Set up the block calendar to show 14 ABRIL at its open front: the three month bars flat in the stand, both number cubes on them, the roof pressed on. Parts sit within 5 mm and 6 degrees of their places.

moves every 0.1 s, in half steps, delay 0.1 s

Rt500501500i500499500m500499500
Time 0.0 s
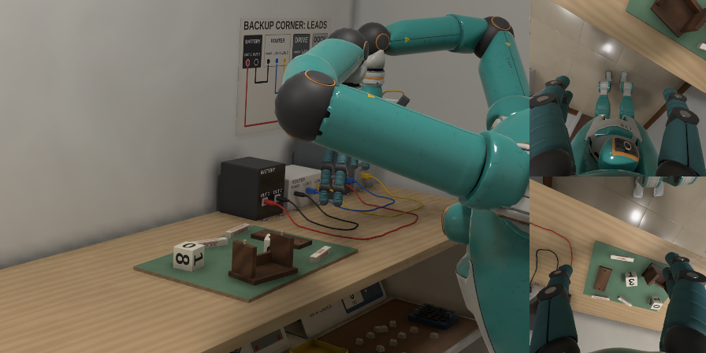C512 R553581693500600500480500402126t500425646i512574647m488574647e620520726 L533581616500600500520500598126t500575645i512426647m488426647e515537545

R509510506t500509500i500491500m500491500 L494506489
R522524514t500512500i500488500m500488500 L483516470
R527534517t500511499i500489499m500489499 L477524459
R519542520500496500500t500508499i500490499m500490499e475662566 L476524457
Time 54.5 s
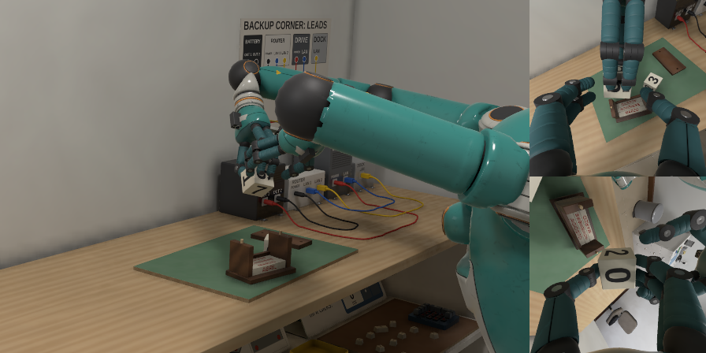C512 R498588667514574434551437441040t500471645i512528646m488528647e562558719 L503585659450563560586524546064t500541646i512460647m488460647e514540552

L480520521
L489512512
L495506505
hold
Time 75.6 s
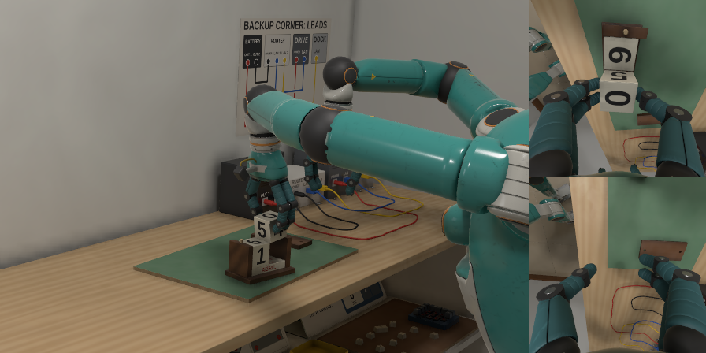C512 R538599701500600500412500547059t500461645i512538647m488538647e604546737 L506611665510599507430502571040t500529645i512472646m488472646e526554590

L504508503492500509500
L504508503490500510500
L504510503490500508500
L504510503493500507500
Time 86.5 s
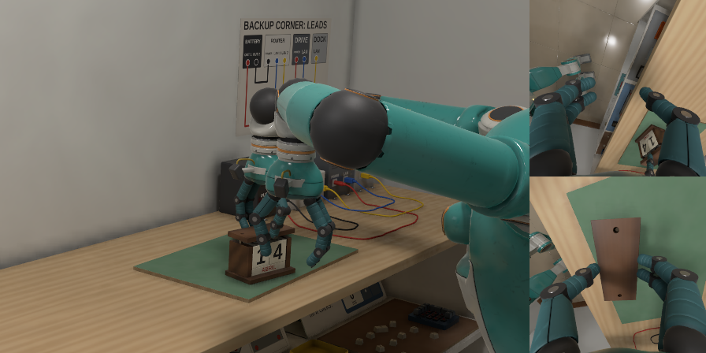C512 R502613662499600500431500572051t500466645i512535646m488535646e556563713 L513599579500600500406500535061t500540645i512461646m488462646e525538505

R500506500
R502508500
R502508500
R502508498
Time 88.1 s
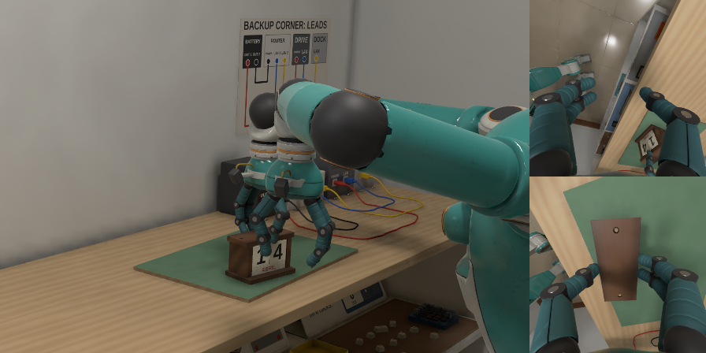C512 R502615662499600500431500572051t500466645i512535646m488535646e556564713 L513599579500600500406500535061t500540645i512461646m488462646e525538505

R500492498
hold
Rt500510498i500492499
hold
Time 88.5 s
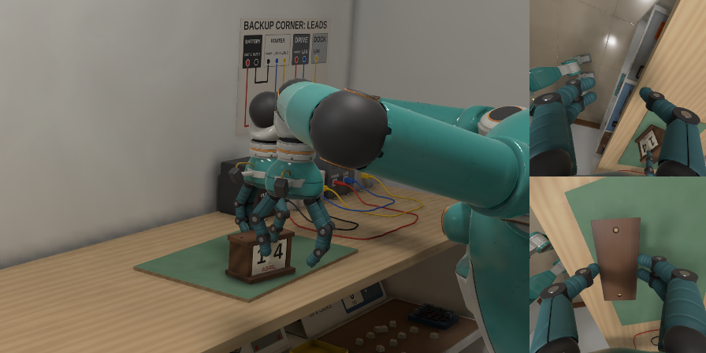C512 R502614662499600500431500572051t500466645i512535646m488535646e556563713 L513599579500600500406500535061t500540645i512461646m488462646e525538505

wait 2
R500498500t500505499i500496500m500497500
R500500500t500499500i500499500m500499500
Rt500498500i500501500m500501500
R500496498t500497500i500503500m500503500
R500476498t500497500i500504500m500504500
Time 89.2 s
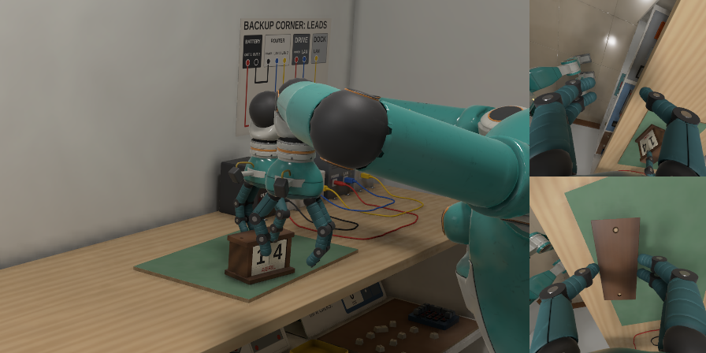C512 R502614662499600500431500572054t500464645i512536647m488536646e556563713 L513599579500600500406500535061t500540645i512461646m488462646e525538505

R505454493t500492500i500508500m500508500
R533440478500500498500t500492500
R562442461i500504500m500504500
R577452452
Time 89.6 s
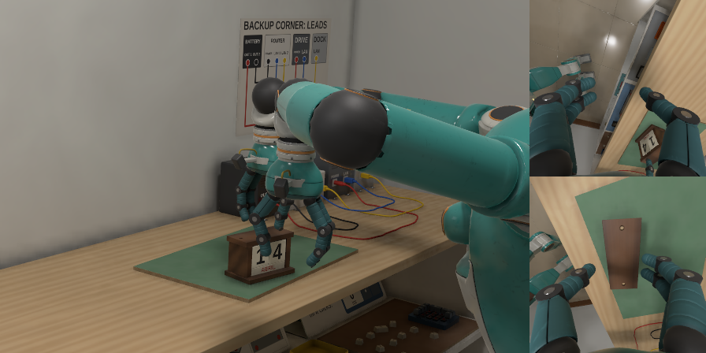C512 R506604658500600500431500572069t500457645i512543647m488543647e556558713 L513599579500600500406500535061t500540645i512461646m488462646e525538505

R579468452
R569478458e502474498
R553486469e504464499
R535490478500500498500e502472498
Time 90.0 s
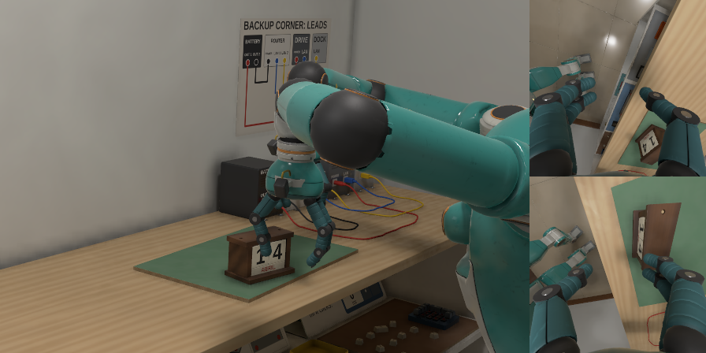C512 R522597649499600500431499572071t500455645i512543647m488544647e557552713 L513599579500600500406500535061t500540645i512461646m488462646e525538505

R523494486
hold
R502500498
hold
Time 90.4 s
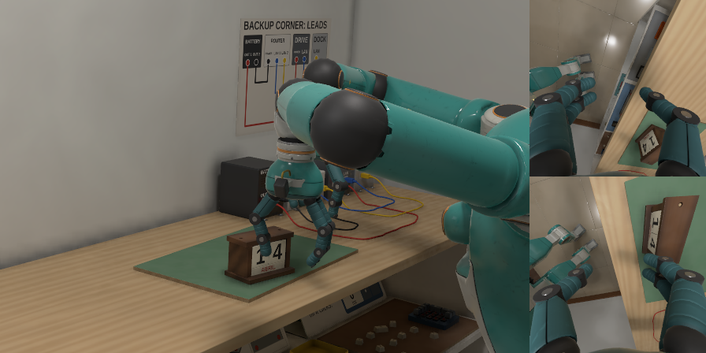C512 R526596646500600501431500572071t500455645i512543647m488544647e557551713 L513599579500600500406500535061t500540645i512461646m488462646e525538505

hold
hold
hold
hold
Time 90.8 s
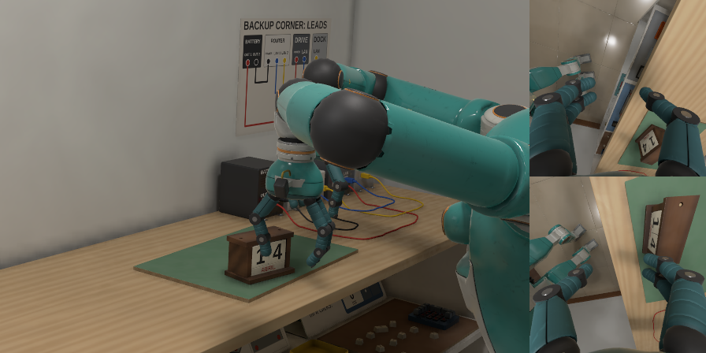C512 R526596646500600500431500572071t500455645i512543647m488544647e557551713 L513599579500600500406500535061t500540645i512461646m488462646e525538505

hold
hold
hold
hold
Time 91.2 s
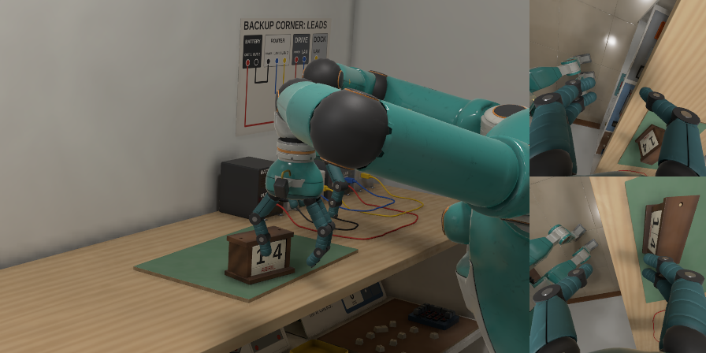C512 R526596646500600500431500572071t500455645i512543647m488544647e557551713 L513599579500600500406500535061t500540645i512461646m488462646e525538505

done
